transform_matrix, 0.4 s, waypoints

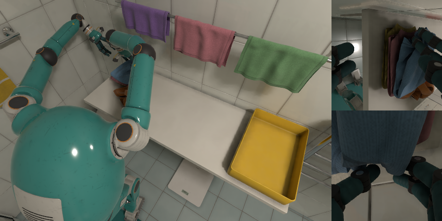R 656 15 935, 39 -13 -91, 42 91 6, 14, tips 0 -17 146, 12 15 147, -12 15 147. L 683 161 971, -3 -69 -73, -22 -70 68, 75, tips 0 47 146, 12 -46 147, -12 -46 147. Base. Camera -203 -448 1667, 58 17 -79, 26 -97 -2
right matrix: -0.818 0.420 0.394 0.656 0.404 0.906 -0.126 0.015 -0.410 0.057 -0.911 0.935; gripper: 0.014; thumb: 0.000 -0.017 0.146; index: 0.012 0.015 0.147; middle: -0.012 0.015 0.147
left matrix: 0.976 -0.218 -0.025 0.683 -0.175 -0.704 -0.688 0.161 0.132 0.676 -0.725 0.971; gripper: 0.075; thumb: 0.000 0.047 0.146; index: 0.012 -0.046 0.147; middle: -0.012 -0.046 0.147
base: 0.000 0.000 0.000

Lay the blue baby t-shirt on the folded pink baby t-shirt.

right matrix: -0.818 0.419 0.394 0.663 0.404 0.906 -0.126 0.013 -0.410 0.056 -0.910 0.935; gripper: 0.015
left gripper: 0.076; middle: -0.012 -0.045 0.147
